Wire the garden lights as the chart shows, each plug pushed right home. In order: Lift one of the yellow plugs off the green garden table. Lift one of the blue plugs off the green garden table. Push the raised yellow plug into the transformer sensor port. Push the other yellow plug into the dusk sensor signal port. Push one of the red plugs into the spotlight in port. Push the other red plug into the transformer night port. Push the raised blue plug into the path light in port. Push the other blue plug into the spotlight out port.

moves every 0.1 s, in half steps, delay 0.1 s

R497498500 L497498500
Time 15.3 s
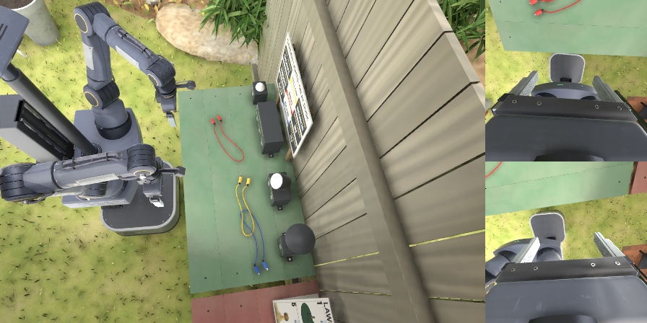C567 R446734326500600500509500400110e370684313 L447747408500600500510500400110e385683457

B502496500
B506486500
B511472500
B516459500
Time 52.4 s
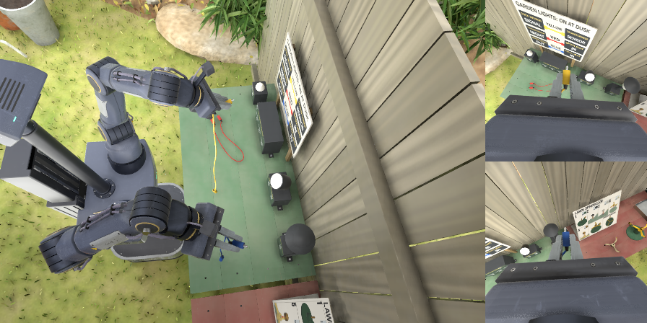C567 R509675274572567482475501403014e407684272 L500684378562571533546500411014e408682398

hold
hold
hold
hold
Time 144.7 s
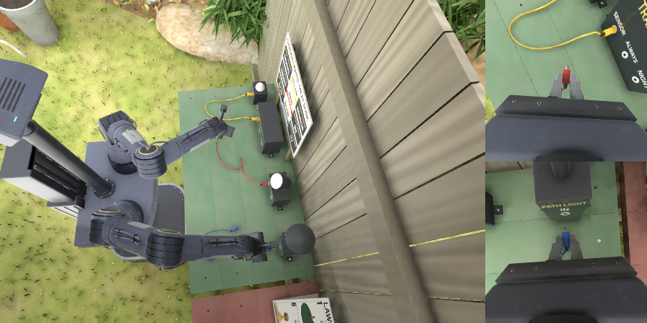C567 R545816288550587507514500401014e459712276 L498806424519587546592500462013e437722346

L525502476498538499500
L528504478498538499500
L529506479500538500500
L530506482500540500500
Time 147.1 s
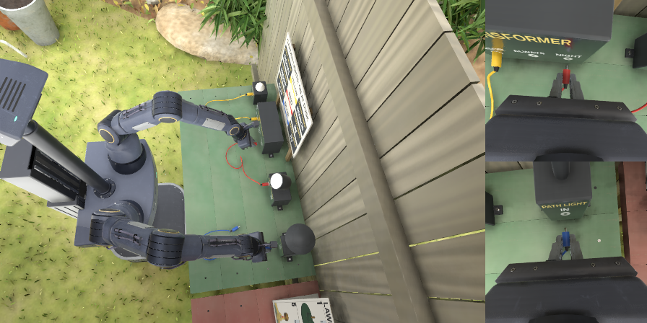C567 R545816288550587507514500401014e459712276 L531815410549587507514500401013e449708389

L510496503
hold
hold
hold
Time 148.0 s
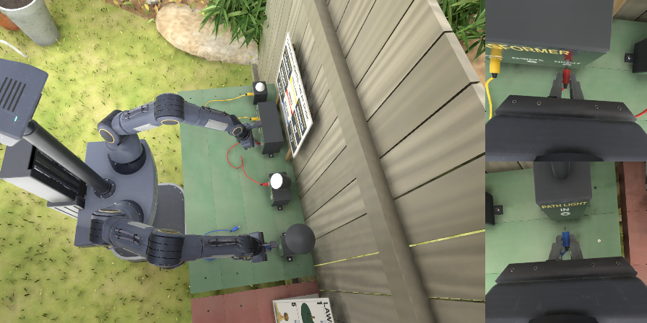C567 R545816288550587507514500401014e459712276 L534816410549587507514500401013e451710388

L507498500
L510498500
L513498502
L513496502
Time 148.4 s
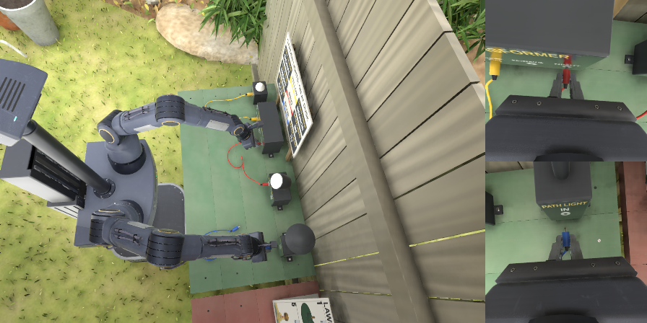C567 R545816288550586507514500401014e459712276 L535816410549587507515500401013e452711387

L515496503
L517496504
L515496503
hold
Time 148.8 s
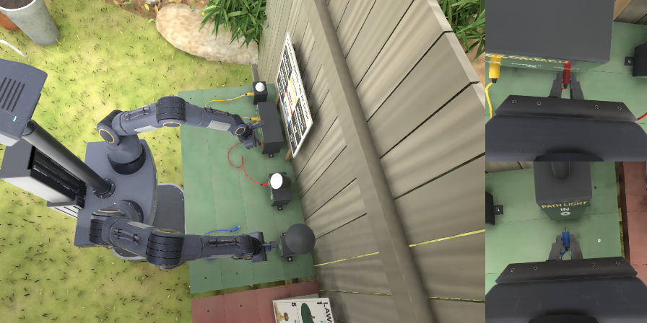C567 R545816288550587507514500401014e459712276 L536816410548588507514500401013e452712387

L509498501
L503498502
L499498502
L494496501
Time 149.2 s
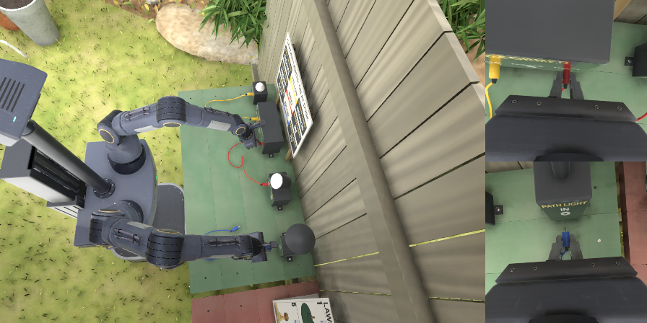C567 R545816288550587507514500401014e459712276 L536816410548588507514500401013e452712387

L493496500
hold
hold
hold
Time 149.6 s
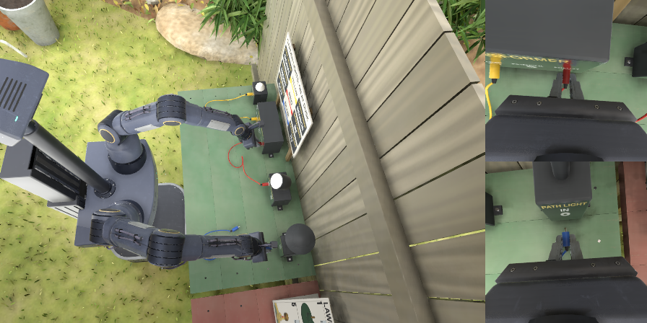C567 R546817288550587507514500401014e459712276 L536816410550587507514500401013e452711388

L493498500499500502517
hold
hold
hold
L493498500
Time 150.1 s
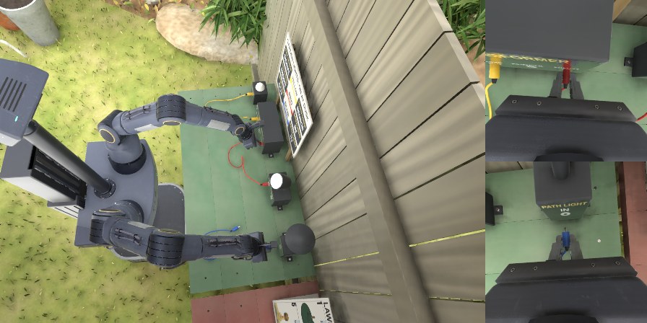C567 R545816288550587507514500401014e459712276 L536816410549587507514500401020e452711388

hold
hold
hold
hold
L493482500
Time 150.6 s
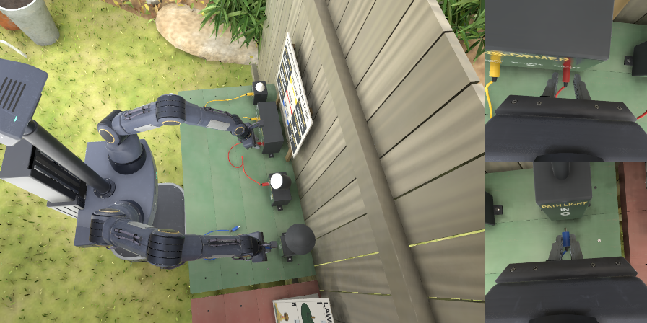C567 R545816288550587507514500401014e459712276 L536815410549587507514500401030e452711388

R498496499 L487464498
L476442495
R500496500 L466430496500502500505
R502498501 L452424498500502503500
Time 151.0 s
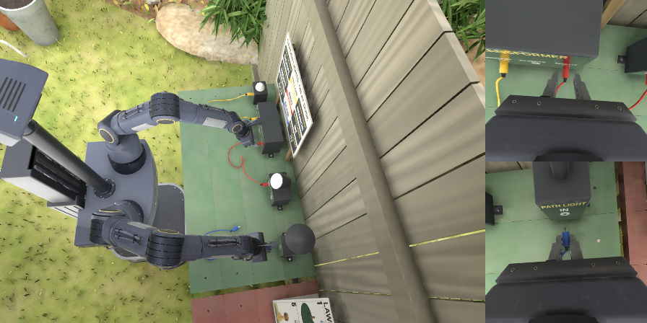C567 R545816288550587507514500401014e459712276 L533809409549587507514500401030e448707387

R502498501 L441430500501500506511
R503498500 L434434500500500507500
R503496500 L427438500499500509514
R503496502 L420438502497500510500e429458494
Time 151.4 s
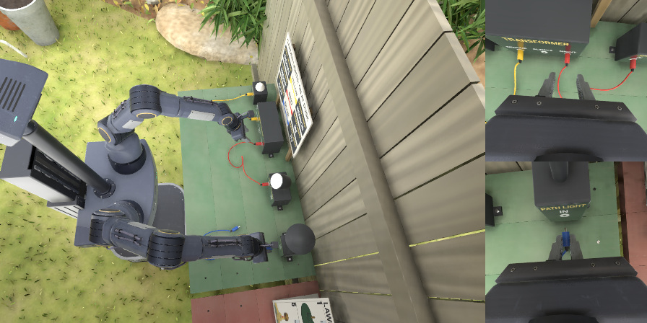C567 R546816288550587507514500401014e459712276 L520793409546589506513500401047e435696385

R503496502 L419438504497502510504e427462495
R504496501 L421440505499502509500e427466500
R507498500 L421440505500500510504e424468503
R506498502 L422440503499500512500e422472506
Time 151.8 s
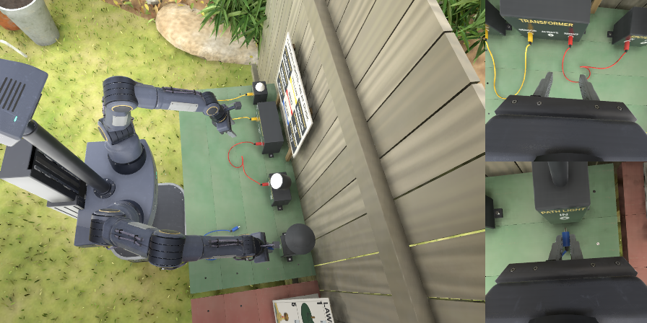C567 R548816288550587507514500401014e460713276 L504780409540591505512499401056e418687385

R504498501 L420440502499502512503e421476511
R503496502 L419444504499502512500e420480512
R504496501 L419444504499502512504e423484512
L419446504499500512500e425490513
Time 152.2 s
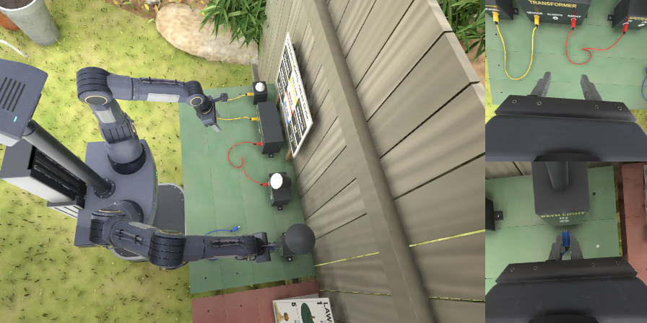C567 R549816288550587507514500401014e460714276 L488768410533594503511499401063e401681387

R502498501 L419444504501500513500e424494510
R502498501 L417448503500502514500e431498505
R502498501 L414448503500502514505
R500498500 L411452501500502514500
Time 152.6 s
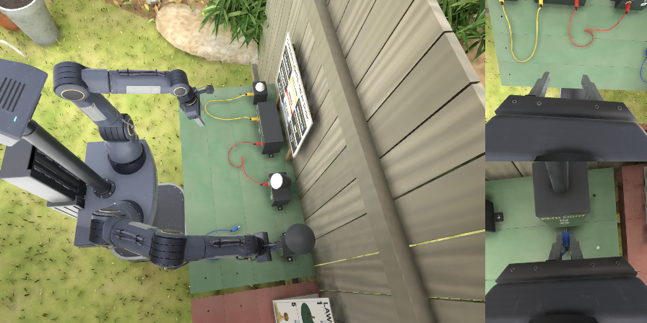C567 R550816288550587507514500401014e461714276 L471757410525597502510499401068e385680390

L410454500500502514500
L420458499499500512500
L434464503500500510500e468512462
R500498500 L454476502500500510500e488510462
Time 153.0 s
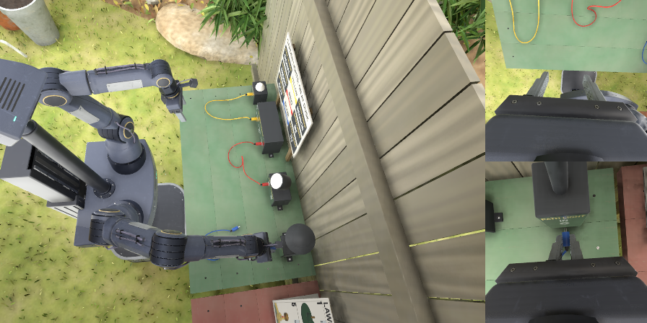C567 R550816288550587507514500401014e461715276 L454748410517599501510499400068e371682385

L474486501e499506470
L487492501e503504482
hold
hold
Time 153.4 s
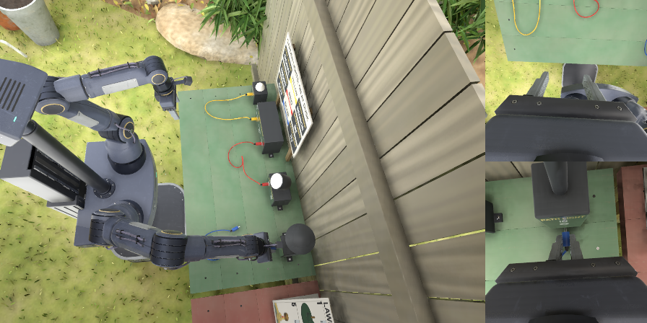C567 R550816288550587507514500401014e461715276 L450746410514599501510500400068e369683379

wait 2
L500500503500500500460
L505502503500502500460
L508504503500500500460
L507506500
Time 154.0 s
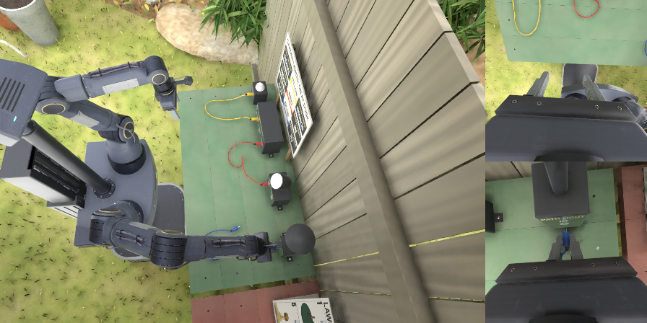C567 R550816288550587507514500401014e461715276 L450746410513599501510500400068e370683380

L506504499
L506504499500500500460
L506504502500500500460
L508504503498500499471
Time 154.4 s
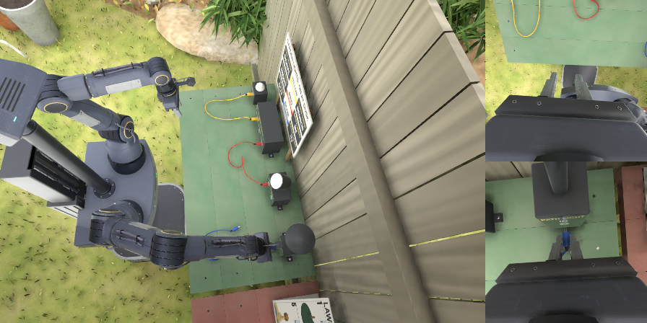C567 R550816288550587507514500401014e461715276 L452747410513599501510500400029e372682380

L508502503
L508502503
L506502502
hold
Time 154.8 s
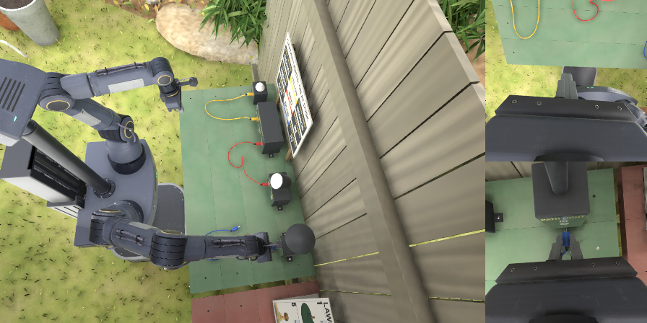C567 R550816288550587507514500401014e461715276 L454748410513599501510499400000e374682382

hold
L494496501
L490496500
L488494499
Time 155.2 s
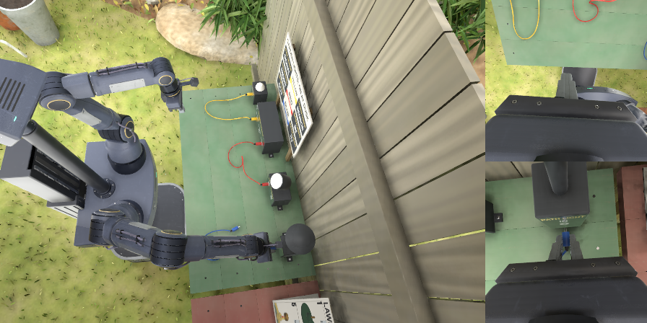C567 R550816288550587507514500401014e461715276 L455748410513599501510499400000e374682382

L487494498
L488496499
hold
hold
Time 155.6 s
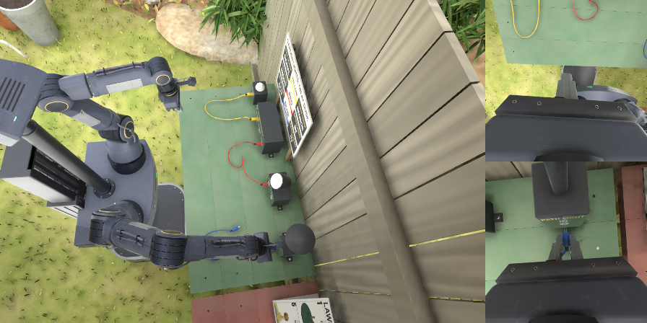C567 R550816288550587507514500401014e461715276 L453747410513599501510499400000e372682381

L497498500
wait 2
R500498503
R505498503
R509498504
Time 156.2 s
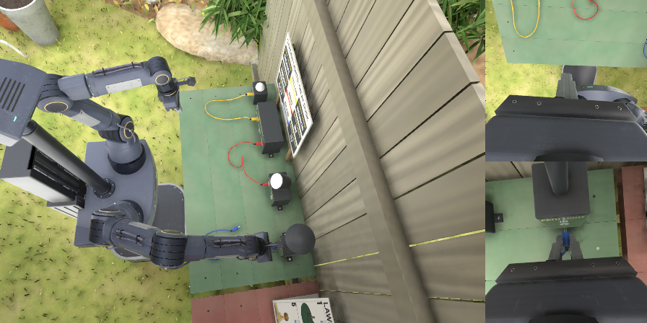C567 R550816288550587507514500401014e461715276 L452747410513599501510499400000e372682381

R510498503
R508498503
R508496503
R512496504
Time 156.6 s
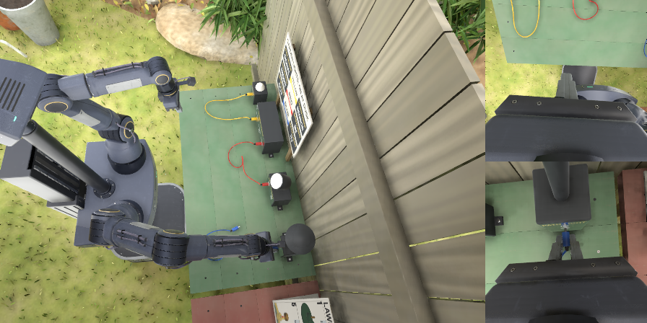C567 R552816288549587507514500401014e462716276 L452747410513599501510499400000e372682381

R514498505
R515498506
R515498506
R517498504
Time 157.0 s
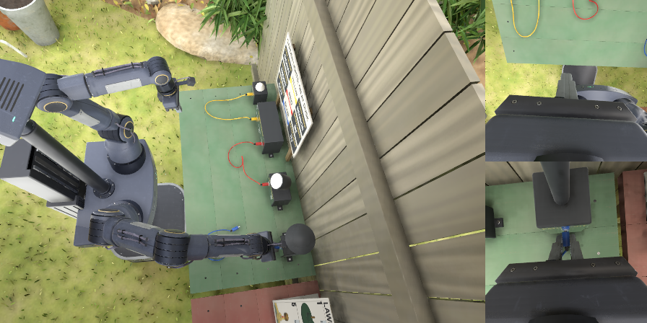C567 R554816289549587507514500401014e463717277 L452747410513599501510499400000e372682381

hold
hold
R506498502
R502498501
R499498502
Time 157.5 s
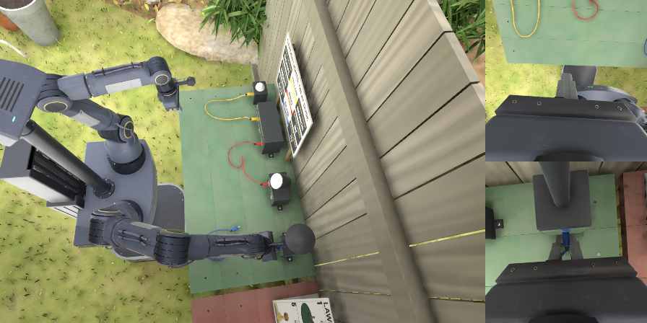C567 R554816289548587507514500401014e464718277 L452747410513599501510499400000e372682381

R494498501
R492496501
hold
R492496501
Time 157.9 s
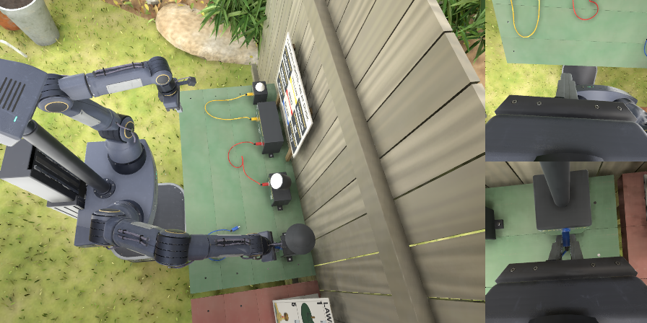C567 R554816289550586507514500401014e463717277 L453747410513599501510499400000e372682381

hold
hold
R492496501500500503516
hold
R492496501500500500500
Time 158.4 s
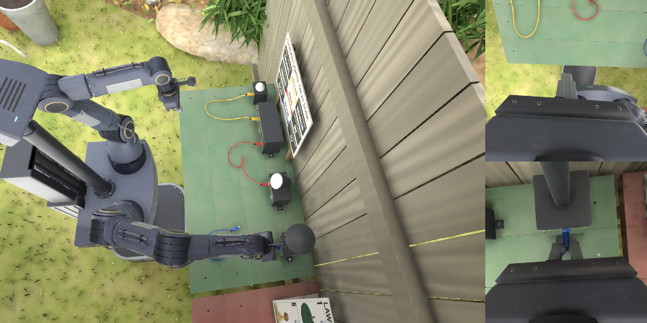C567 R554816289550586507514500401014e463717277 L453747410513599501510499400000e372682380

hold
hold
L499500502
hold
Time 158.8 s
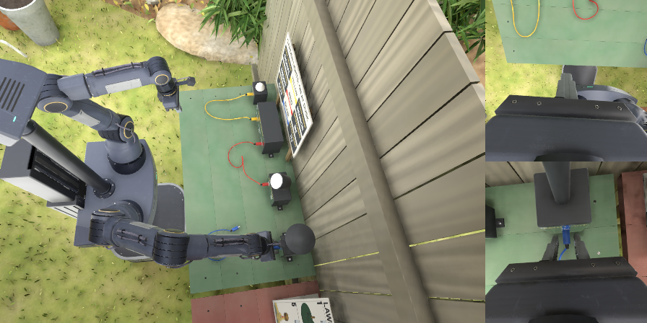C567 R553815289550586507514500401030e463716277 L452747410513599501510499400000e372682380

hold
hold
R496484499
R490466500
R475450504500498500500
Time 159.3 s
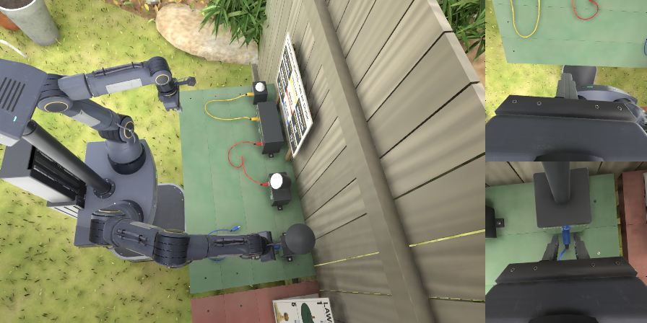C567 R553816289550587507514500401030e462716277 L452747410513599501510499400000e372682381

R457450509502494501500
R436460518502488501500
R423476529499482502500
R419486535499478502500
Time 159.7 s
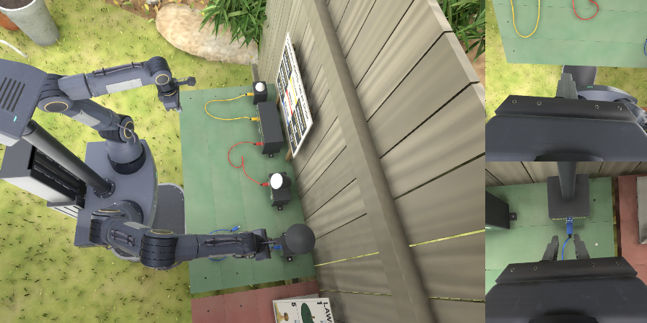C567 R545806290549587510518500402030e454707275 L452747410513599501510499400000e372682381

R421492539500478500500
R421500539500478500500
R420508544502478501500
R422518545502480501500
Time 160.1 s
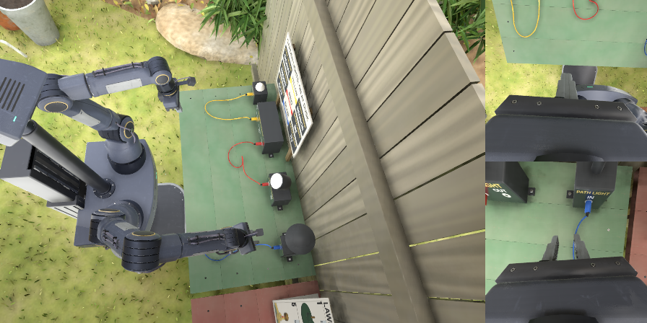C567 R529804298547587516533500406030e445700272 L452747410513599501510499400000e372682381

R429526541500482500500
R437530537500484500500
R448530529499486502500
R466522520499490502500
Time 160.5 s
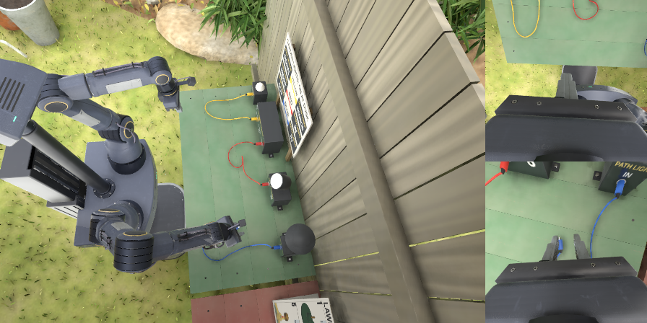C567 R514809307544587523546500411030e442698272 L452747410513599501510499400000e372682381

R479514512
R489506505
hold
hold
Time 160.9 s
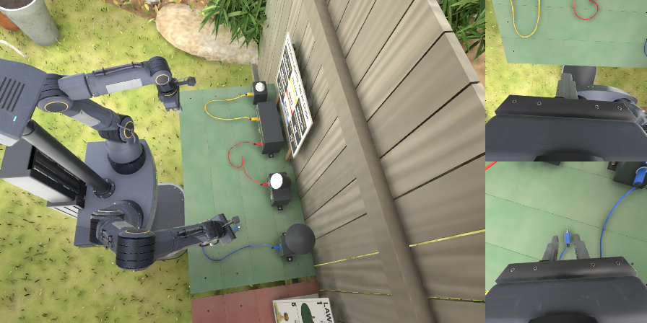C567 R509813309543587525550500413030e443698274 L452747410513599501510499400000e372682381

hold
R500504500
R501512498501502498500
R502522497
R502528497501502498500
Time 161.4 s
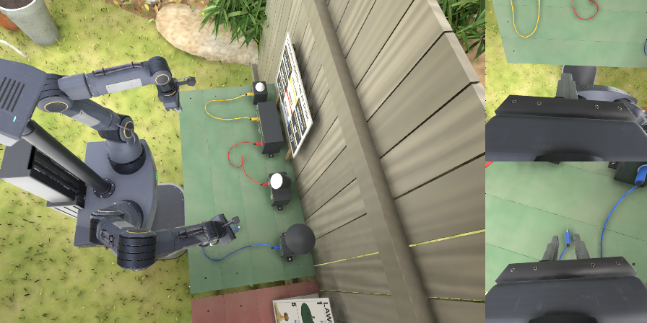C567 R509814309543587525549500413030e444699274 L452747410513599501510499400000e372682381

R503530500
R499532502
R498528503
R496524502
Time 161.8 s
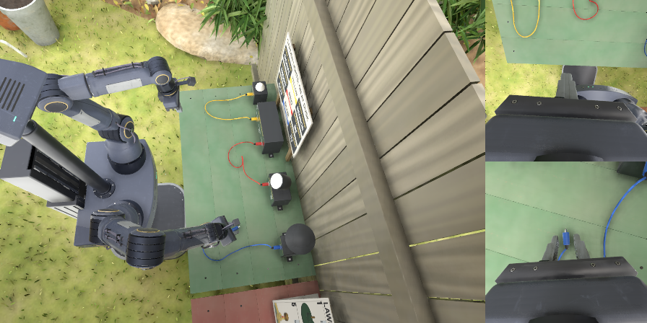C567 R510820309544586525549500413030e449702275 L452747410513599501510499400000e372682381

R498516499
R498510499
hold
hold
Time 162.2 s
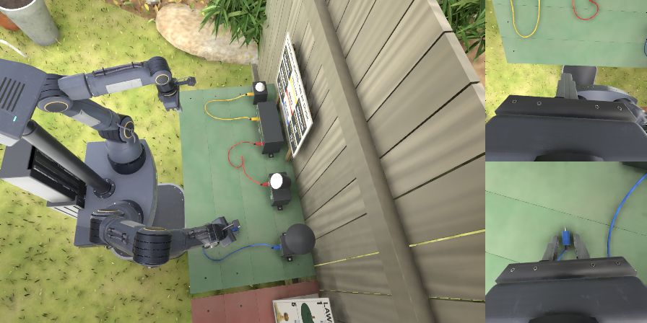C567 R510825309544586525548500413030e452705276 L452747410513599501510499400000e372682381

R499498502500500500470
hold
hold
hold
hold
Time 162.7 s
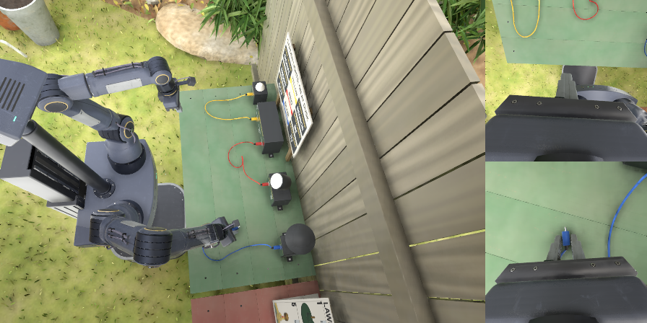C567 R510825309544586525548500413014e452705276 L452747410513599501510499400000e372682381

hold
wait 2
R499486502500502500500
R502472504
R509458511500504500500
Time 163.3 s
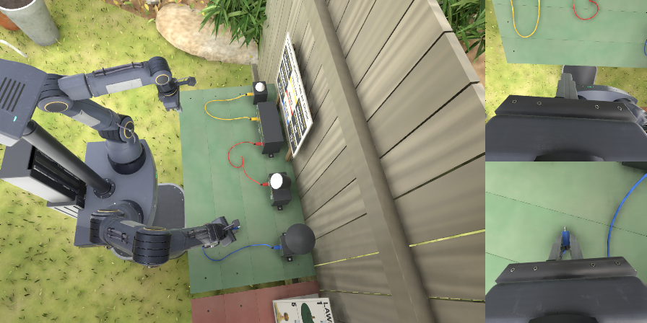C567 R510823309544587524548501412013e452704276 L452747410513599501510499400000e372682381

R515452520498508499500
R520458534498512499500
R524470549500516500500
R532482559500516500500
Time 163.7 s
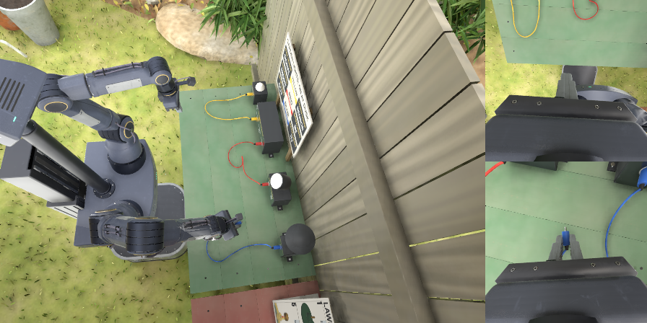C567 R514815314545587521542500409013e448699282 L452747410513599501510499400000e372682381

R534486563500516500500
R533488560498518499500
R533490558498518499500
R539496552500518500500
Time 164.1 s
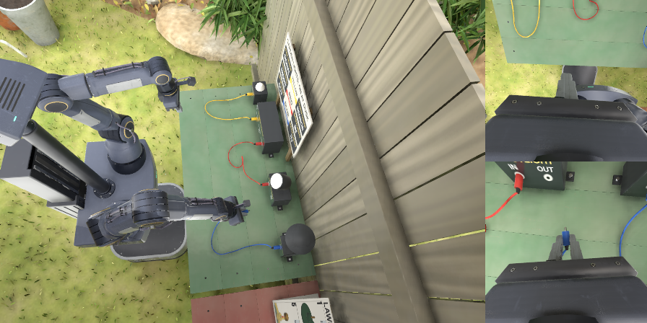C567 R521812327548587515530500405013e449698301 L452747410513599501510499400000e372682381

R546502545500518500500
R550510540500516500500
R551514539501514498500
R547512531501512498500
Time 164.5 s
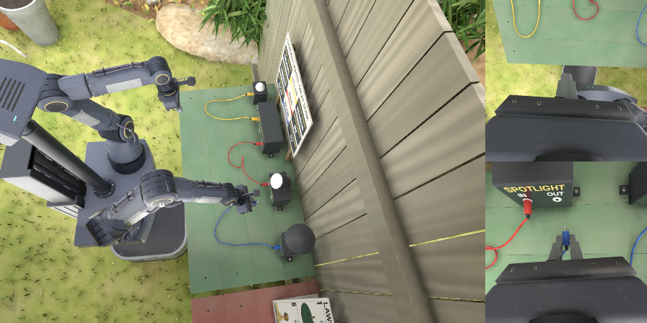C567 R531814337548587509519500402013e452703316 L452747410513599501510499400000e372682381

R541508524
R530502516500504500500
R519500508500502500500
R508498503
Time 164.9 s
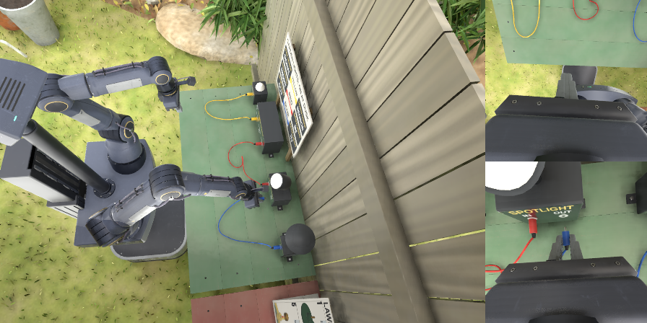C567 R539815341549587507514500401013e456709323 L452747410513599501510499400000e372682381

hold
hold
R503498500
R508498503
R512498504
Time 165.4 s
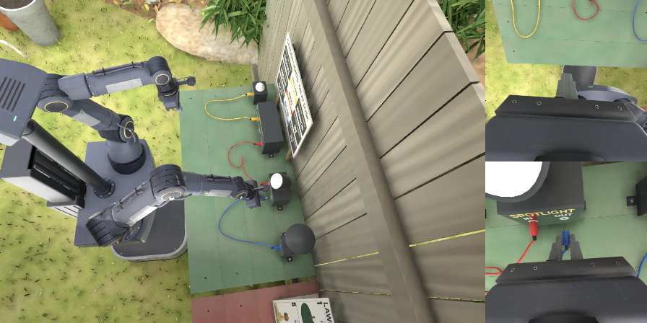C567 R540815342549587507514500401013e456710323 L452747410513599501510499400000e372682381

R512496501
R510496500500500497500
R506496499
R502498501
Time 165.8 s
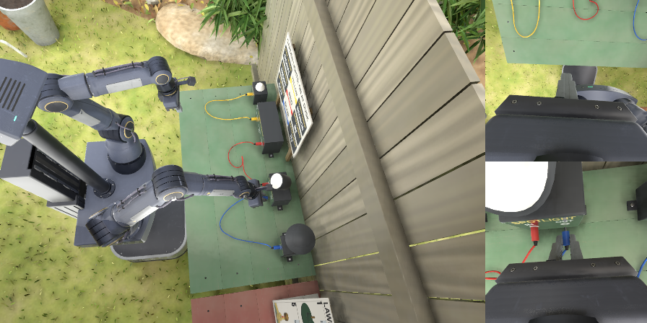C567 R543815342550587507514500401013e458711323 L452747410513599501510499400000e372682381

R500498500
hold
hold
R500498497
R501498498
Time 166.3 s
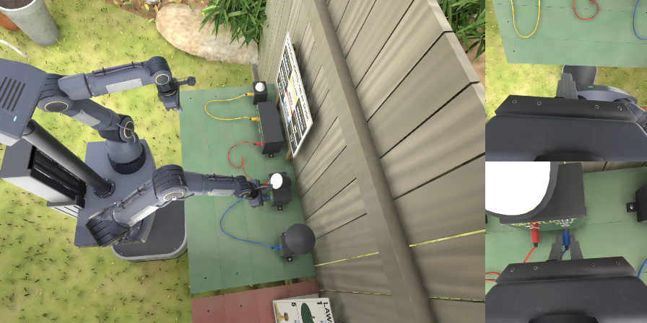C567 R543815342550586507514500401013e458711324 L452747410513599501510499400000e372682381

R504498498
R504498501
R506498502
R509498501
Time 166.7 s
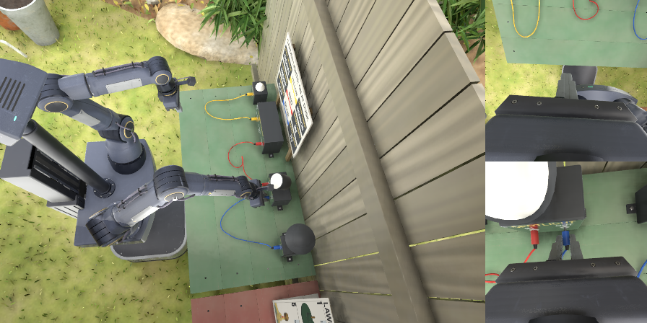C567 R544815342550586507514500401014e458712323 L452747410513599501510499400000e372682381

R513498502
R516498502
R518498503501500498500
R518498503
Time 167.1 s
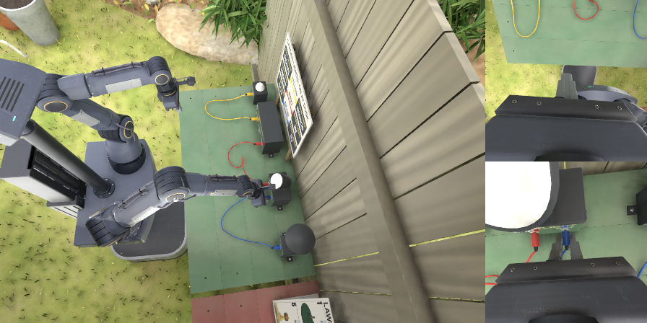C567 R545815343549587506514500401013e459713323 L452747410513599501510499400000e372682381

R516496502
R513496502
R512496501
R510498500
R504498498
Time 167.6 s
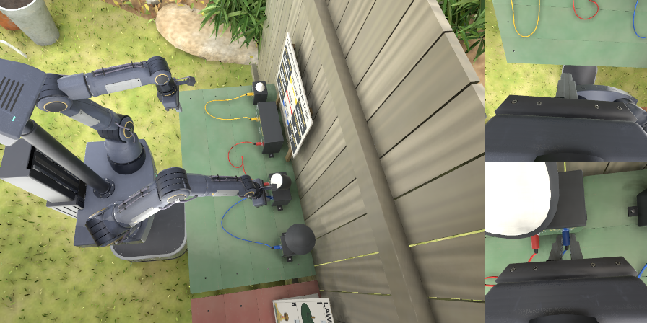C567 R546815343548587507514500401013e460714322 L452747410513599501510499400000e372682381

R498498499
R496498499
R493498500
hold
